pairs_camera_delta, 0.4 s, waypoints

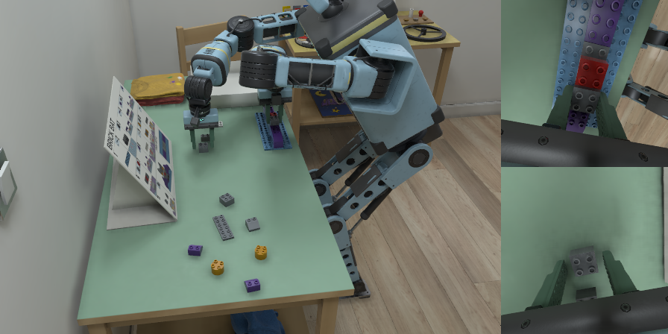R -160 -77 1630, 2 82 57, -99 9 -10, 49. L 82 -166 1680, 1 82 57, 99 -8 9, 31. Base. Camera 893, -1 -82 -57

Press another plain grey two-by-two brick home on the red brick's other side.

R: position x=+0 y=+6 z=+5 rotation rx=-0.3 ry=-0.1 rz=+0.2 | L: position x=+0 y=+2 z=+2 grip=-31 | base forward=+0 left=+0 turn_left=+0.0
